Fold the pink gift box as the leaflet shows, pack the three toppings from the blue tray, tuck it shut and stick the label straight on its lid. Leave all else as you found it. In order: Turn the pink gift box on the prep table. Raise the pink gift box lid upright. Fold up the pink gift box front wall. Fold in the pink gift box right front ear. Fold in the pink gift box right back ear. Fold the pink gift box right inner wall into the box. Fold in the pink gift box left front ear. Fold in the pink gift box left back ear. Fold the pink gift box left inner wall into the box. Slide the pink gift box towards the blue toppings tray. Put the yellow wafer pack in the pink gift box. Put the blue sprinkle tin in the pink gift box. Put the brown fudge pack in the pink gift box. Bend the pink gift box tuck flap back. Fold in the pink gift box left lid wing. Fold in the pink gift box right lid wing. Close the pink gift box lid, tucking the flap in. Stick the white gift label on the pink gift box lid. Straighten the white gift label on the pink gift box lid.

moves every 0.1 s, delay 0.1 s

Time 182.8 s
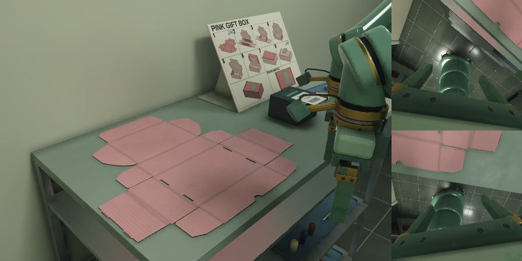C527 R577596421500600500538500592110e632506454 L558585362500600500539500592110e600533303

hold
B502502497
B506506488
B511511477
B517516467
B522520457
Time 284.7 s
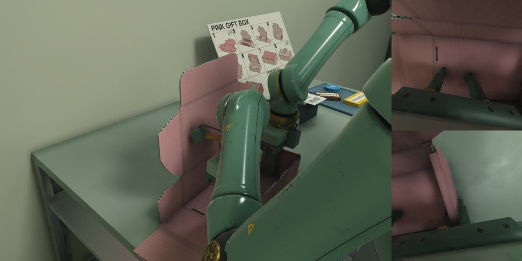C527 R547615425495600504560500580009e598517454 L518615391493600507572500570049e514576318

R499495500503500503497
R497494501505500506500
R493495504506500508500
R491496506506500509497
R490497507507500510500
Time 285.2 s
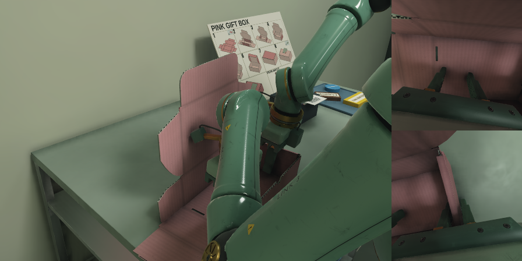C527 R545613425487599510560500580021e599516454 L518615391493600507572500570049e514576318

R491498507507500510500
R490498507507500510500
R490498507507500509500e501503500
R491498507507500509500
R493499506506500508500
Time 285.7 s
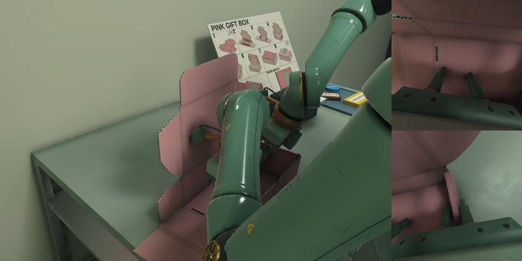C527 R540611429470593523560500580018e601517455 L518615391493600507572500570049e514576318

R494500505505500507500
R495500504504500505500
hold
hold
hold
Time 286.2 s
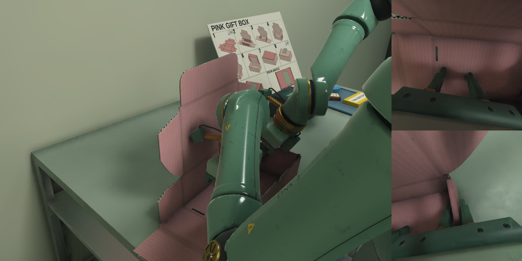C527 R537611432460587530560500580018e602521455 L518615391493600507572500570049e514576318

R500502500
R500505500e504509501
R500506501
R501505501e506510501
R500504501
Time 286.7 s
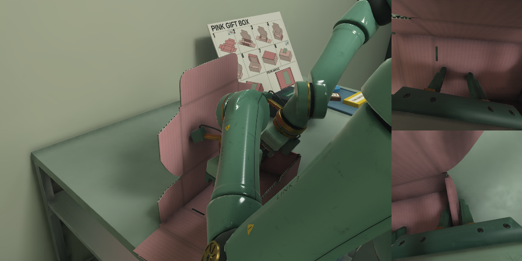C527 R537613432460587530560499580018e603523455 L518615391493600507572500570049e514576318

R500505500
R500506501
R500506501
hold
hold
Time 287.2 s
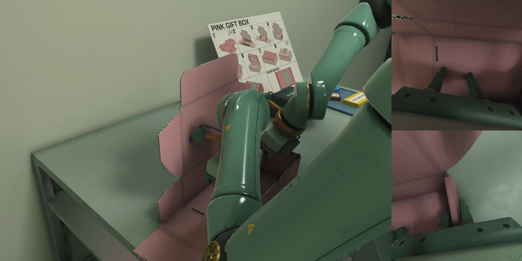C527 R537613432461587530560500580018e604525455 L518615391493600507572500570049e514576318

R499505501
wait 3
R500503502501500501482 L501498498500502500503
R500502502 L502488498500503500495
L501476499501505501500
R499502501 L500470499501507501493
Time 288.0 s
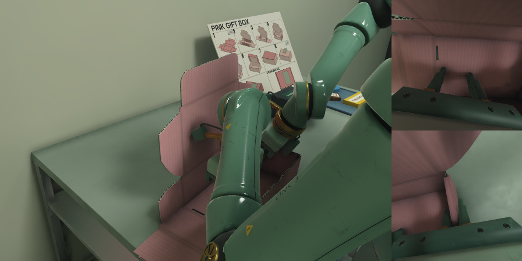C527 R538613432461587529560500580009e604525455 L518613391493600507573500568044e514576317

L498471497502511501500e480487500
L496475494502515501493e474484494
L494478488502517502500
R498502500501501502500 L493480485503517502493
R496502500501502502500 L493485484503517501500
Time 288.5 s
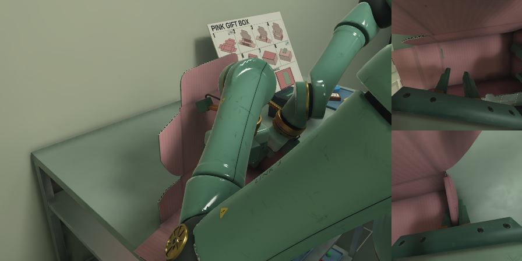C527 R537613432461587529560500580009e604525455 L517598388492599513586500550030e504570315

R494501499501503501500 L493489484503517501494
R494502499501504501500 L493494484503517501500
R495501499501504501500 L494497484503517501495
R496501499501504501500 L494499483503517500500e505505474
R495502499501504501500 L495500482503517500496
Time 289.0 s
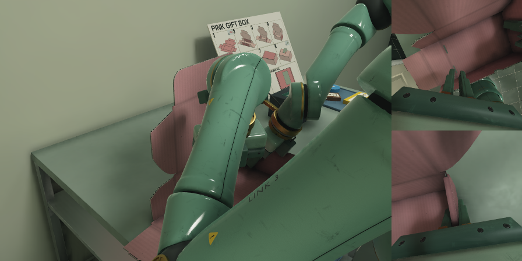C527 R535613431462587531563500577009e602525454 L513593379496598521598500520012e500569303

R495501499501503501500 L495501482504517500500
R495501499501503501500 L495502482504517500500
R495501500501504501500 L496502481503517500500
R495501499501504501500 L497502481503516500493
R495501499501504501500 L496503482504517500500e508498474
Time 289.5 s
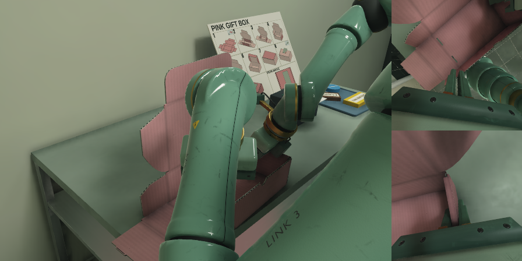C527 R533613431464587533568500573009e599526452 L511593369504596528599499488007e503569288

R496501499501503501500 L495503483504517499500
R497501500501502501500 L494504485503517499500
R498501500501502501500 L493507487503516500500e508499484
L493517489503515499500
L494526490502515499500
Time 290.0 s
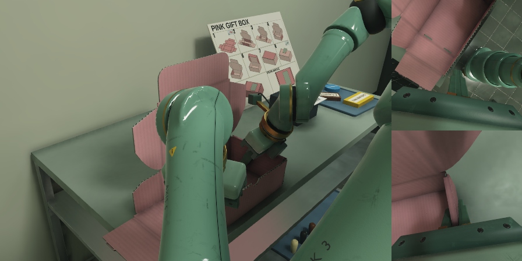C527 R531613430466587535571500570009e597527451 L507596360515594532589500455000e509569274

L495526493501512500500e516508496
L496520495501508500500
L498511498501504500500
L500504499500502500500
hold
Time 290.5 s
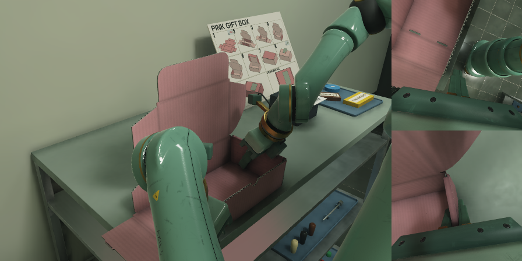C527 R531613430466587535571500570009e597527451 L505607357522593531581500441000e514571273

hold
L497499505
L493500510
L488500513500499500500
L484498516e492503519
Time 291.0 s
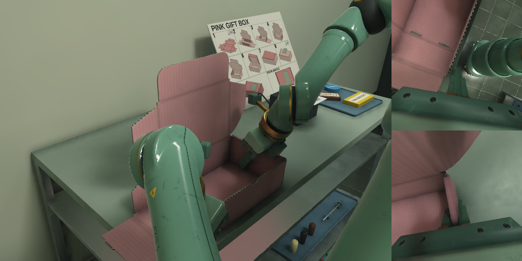C527 R531613430466587535571500570009e597527451 L504607359522593530581500441000e512571275

L485498521
R499501500 L487498525
L493499527
L499499529
L507499529e502506528
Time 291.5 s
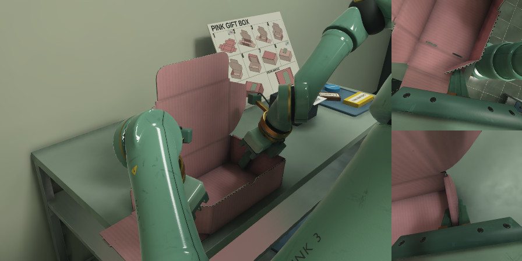C527 R531613431467587535573500569009e597527451 L497606371522593530581500441000e507572288

L513499527
L518499522
L519499516
L517500510
L514500506
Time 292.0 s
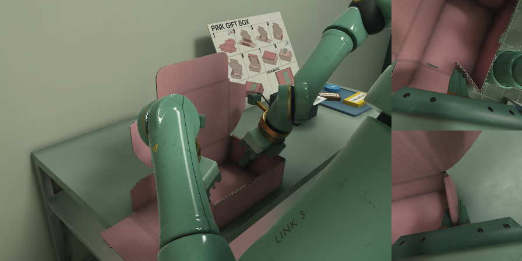C527 R531613430466587535572500569009e597527451 L505606384522593530581500441000e509575300

L509500503
hold
hold
hold
L494498498501500499500
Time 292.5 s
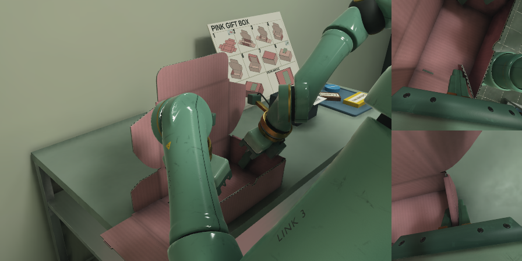C527 R531613430466587535572500570009e597527451 L508606385521593531581500442000e510576301

L486496496502500498500e498498496
L476495492504501497500
L470496489505501497500
L466498487506502496500
L465500487506503495500e493495492
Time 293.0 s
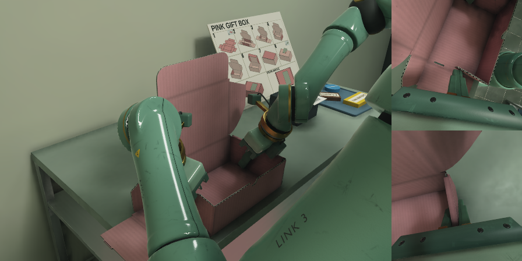C527 R531613430466587535572500570009e597527451 L495604381527589537580500440000e507573296

L463501488507503495500
L462501491507503495500
L460502497506503495500
L459503504506503496500
L463503516505502497500
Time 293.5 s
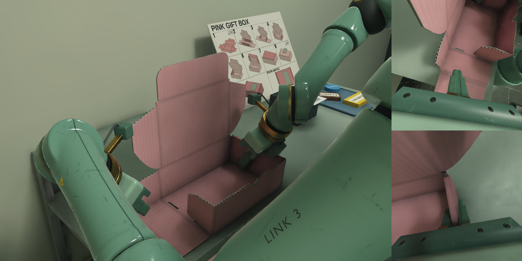C527 R531613430466587535572500570009e597527451 L475605378538581545577500436000e502570297

L470503526503501498500e488487542
L485502528501500499500
L500501525
L510500520500499501500
L513500516
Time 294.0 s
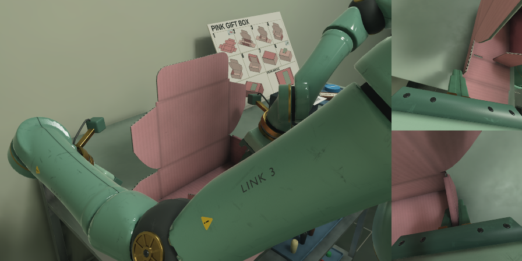C527 R531613430466587535572500570009e597527451 L466607390542578547575500434000e497564315

L509500509
L503500503
hold
hold
L505499496
L511499490500501500500
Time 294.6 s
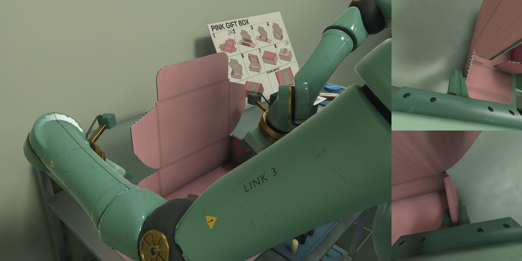C527 R531613430466587535572500570009e597527451 L469607393541578548576500435000e498565317

L515500485500500500500
L518501483500499500500
L524501485500495500500
L529501488500491500500e522517472
L530500496499488500500
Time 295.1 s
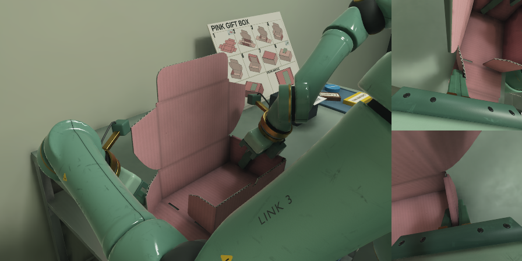C527 R531613430466587535571500571009e597527451 L480607386538578550579501439000e506573302

L528500503498485500500
L523500508498484500500
L519499510498484501500
L515499512498483501500e520511504
L512499514498483500500
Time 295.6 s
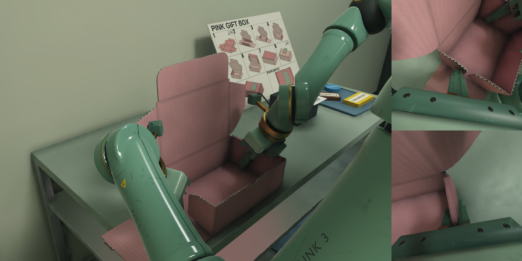C527 R531613430466587535571500570009e597527451 L492607389521580556593501464000e517579298

L508498515498484500500
L506498515499486500500
L504499513500488500500
L502500509500491500500
L501500505
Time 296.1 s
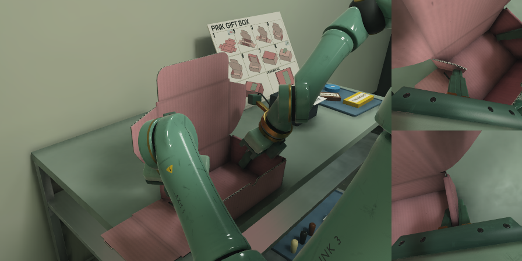C527 R531613430466587535572500570009e597527451 L496606395506582557599500489000e523582302

hold
hold
hold
L499497492500499499500
L497495483501497497500
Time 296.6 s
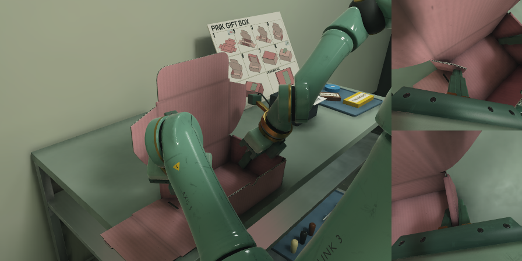C527 R531613430466587535572500569009e597527451 L496606396504582557600500493000e524582303

L493494477502496494500e501499482
L490495475502495491500
L486496477503493489500
L484497479504491487500
L483497481504491486500
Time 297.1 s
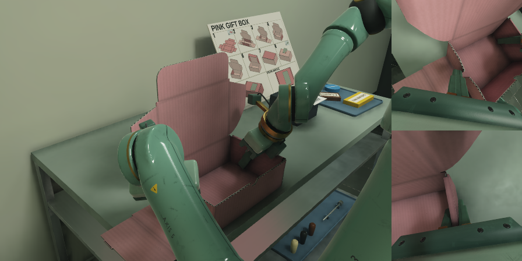C527 R531613430466587535572500570009e597527451 L490604384510578562599485503000e523582294

L483497482504491485500e496497489
L483498484504491486500
L483499484504490486500
L483500483504490486500
L484500483504491486500
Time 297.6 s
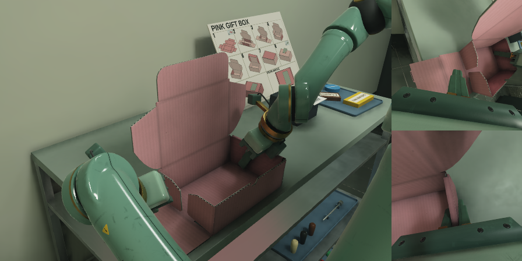C527 R531613430466587535572500570009e597527451 L480603374519568571587455519000e521579286

L483501483504491486500
L482503484504491486500e497498496
L482504485504491486500
L482505485504490486500
L482505486504490486500
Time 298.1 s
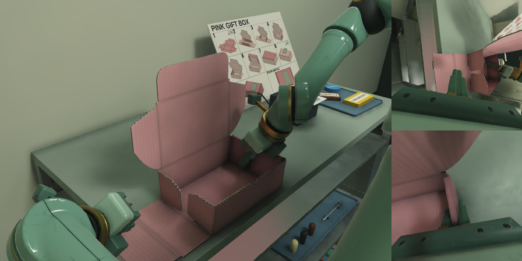C527 R531613430466587535572500570009e597527451 L470604365523556579568432529000e518577283

L484507488504491486500
L485512489504491486500
L487519490504491486500
L491524494503491488500
L496527498503492490500
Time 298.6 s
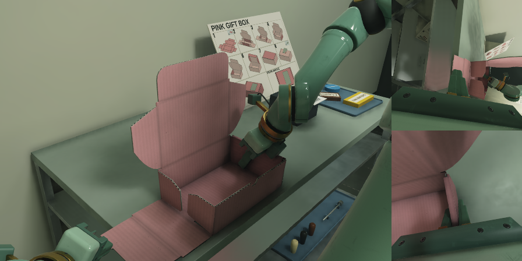C527 R531613430466587535572500570009e597527451 L463611360523545586545417532000e516577284

L501525501502495493500
L505520504501497496500
L504511504500498498500
L502503501
hold
